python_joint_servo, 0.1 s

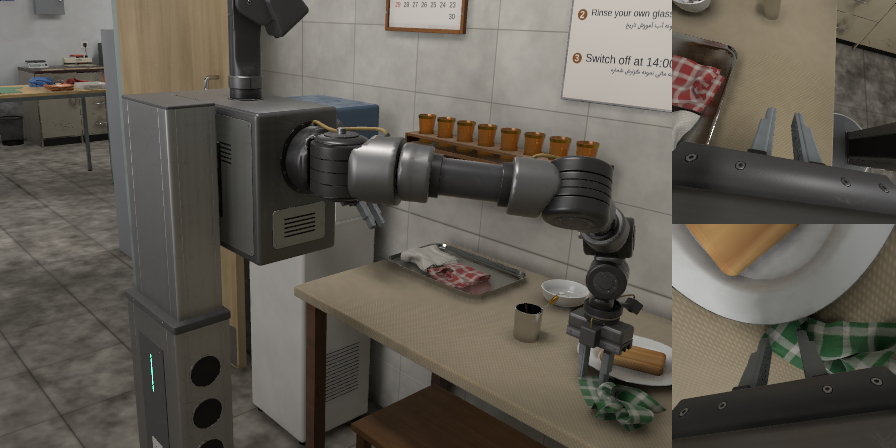R joints 90 58 -123 79 -58 6 114, 495 -539 19, 0 -1 -100, -1 -100 1, 33. L joints 76 41 -81 114 -51 6 70, 476 74 179, -1 -71 -71, -100 1 0, 21. Torso joints 706. Base. Camera -636 -1086 689, 61 73 -31, 77 -64 2
right.servo_j([1.573, 1.006, -2.149, 1.378, -1.006, 0.100, 1.984])
right.gripper.move(0.033)
left.servo_j([1.329, 0.712, -1.418, 1.982, -0.899, 0.098, 1.219])
left.gripper.move(0.021)
torso.move(0.706)
base.move(0.000, 0.000, 0.000)

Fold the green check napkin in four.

right.servo_j([1.565, 1.003, -2.148, 1.372, -1.001, 0.101, 1.982])
